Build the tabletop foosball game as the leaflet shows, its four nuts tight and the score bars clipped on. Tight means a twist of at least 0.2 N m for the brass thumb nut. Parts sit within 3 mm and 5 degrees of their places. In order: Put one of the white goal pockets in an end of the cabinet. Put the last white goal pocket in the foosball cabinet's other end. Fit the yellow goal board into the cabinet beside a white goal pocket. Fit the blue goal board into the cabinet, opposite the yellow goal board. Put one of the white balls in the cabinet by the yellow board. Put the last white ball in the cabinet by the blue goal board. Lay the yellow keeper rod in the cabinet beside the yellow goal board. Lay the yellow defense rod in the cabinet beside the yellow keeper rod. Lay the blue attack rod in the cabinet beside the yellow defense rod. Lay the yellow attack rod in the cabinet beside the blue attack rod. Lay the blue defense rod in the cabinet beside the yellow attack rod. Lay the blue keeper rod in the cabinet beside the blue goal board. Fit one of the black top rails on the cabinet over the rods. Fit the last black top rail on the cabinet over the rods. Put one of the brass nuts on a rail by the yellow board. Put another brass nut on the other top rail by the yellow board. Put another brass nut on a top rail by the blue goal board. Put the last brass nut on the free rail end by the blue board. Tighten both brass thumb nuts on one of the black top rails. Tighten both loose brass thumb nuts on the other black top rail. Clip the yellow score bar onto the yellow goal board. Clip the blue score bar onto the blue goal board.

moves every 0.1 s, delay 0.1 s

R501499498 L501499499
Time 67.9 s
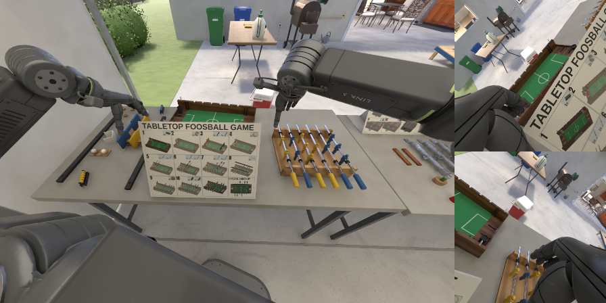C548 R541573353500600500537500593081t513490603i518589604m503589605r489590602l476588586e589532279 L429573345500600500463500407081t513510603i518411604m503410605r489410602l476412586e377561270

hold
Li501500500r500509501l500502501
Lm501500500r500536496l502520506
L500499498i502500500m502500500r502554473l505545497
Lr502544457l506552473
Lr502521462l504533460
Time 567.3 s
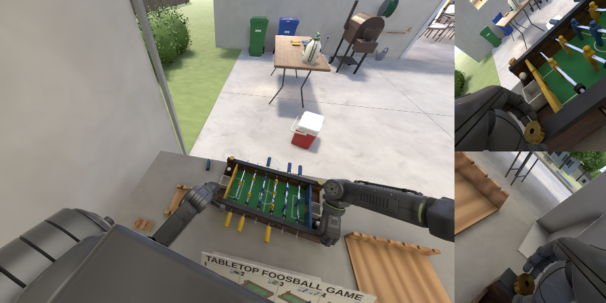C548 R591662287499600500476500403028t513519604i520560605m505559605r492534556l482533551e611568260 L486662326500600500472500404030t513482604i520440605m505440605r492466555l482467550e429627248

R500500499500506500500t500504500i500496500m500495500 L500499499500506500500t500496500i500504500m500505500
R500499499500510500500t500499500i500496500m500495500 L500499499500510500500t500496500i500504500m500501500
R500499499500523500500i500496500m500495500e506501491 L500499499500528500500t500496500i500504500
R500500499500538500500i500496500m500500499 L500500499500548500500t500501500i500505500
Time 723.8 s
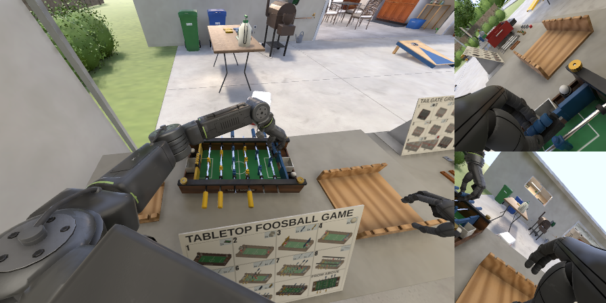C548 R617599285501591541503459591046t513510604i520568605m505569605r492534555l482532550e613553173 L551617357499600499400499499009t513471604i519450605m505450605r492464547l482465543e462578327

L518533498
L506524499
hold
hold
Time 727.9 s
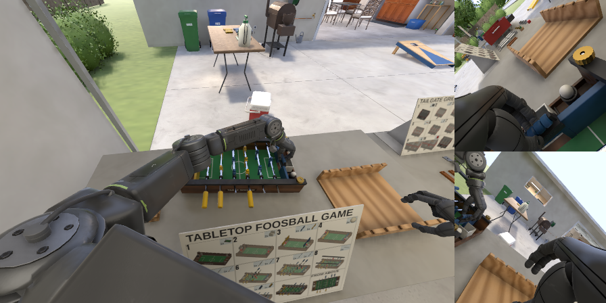C548 R617599285501591541503459591046t513510604i520568605m505569605r492534555l482532550e613553174 L562632357500600500400500498009t512472604i520451605m505450605r492464547l482465543e474583322

L496501500t501493498r500500501
L495501499t500495499m500503499
L496501498t500496499r500501502l500500501
L496501497t500497499m500503499r500501502l500500502
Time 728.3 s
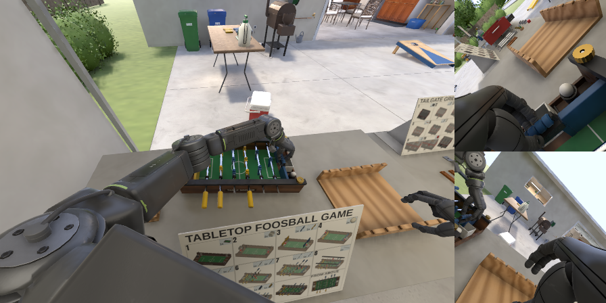C548 R617599285501591541503459591046t513510604i520568605m505569605r492534555l482532550e613553173 L561632357500600500400500499010t512472605i520449605m506449605r492464548l482466544e473584322

L498502496t500498499i499501499r500501503l500501502
L499502496500500500500m500503500l501501502
L500502497r500500502l501501502
L500501498t501492498i500503499m500504499
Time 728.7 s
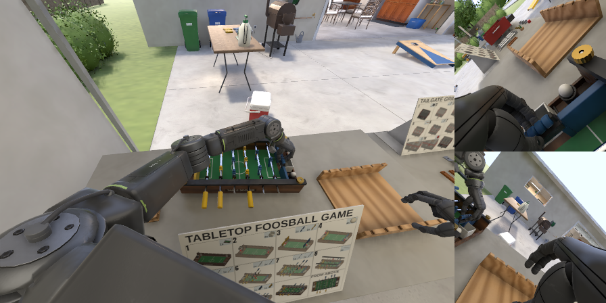C548 R617599285501591541503459591046t513510604i520568605m505569605r492534555l482532550e613553173 L561632356500600500400500498011t512473604i519450605m505450605r492466551l482467546e473584322

L499502499t502487497i500505499m500505499r500500499l500499499
L498502500t502485496m500506499r500500498l500500498
Lt502486496l500500498
Lt502490497i499503499m499505499r500500498l500500498
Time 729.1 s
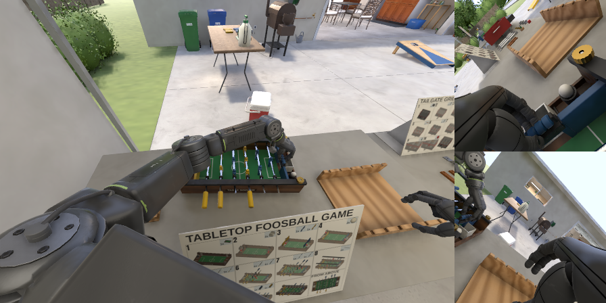C548 R617599285501591541503459591046t513510604i520568605m505569605r492534555l482532550e613553173 L562632357500600500400500498009t512472605i520451605m506450605r492465551l482466546e474584322

Lt501493498i499502499m499504499r500500498
Lt501494498i500501499m500503499r500499498l500499499
L497502500t501495499m500502500r500499500l500499500
Lt501496499i500500501m500501500r500500502l500500502
Lt501495499i500501500
Lm500502500
Lt501497499i500501499m500501500
L498501500t500501500i500500499r500500499l500500499
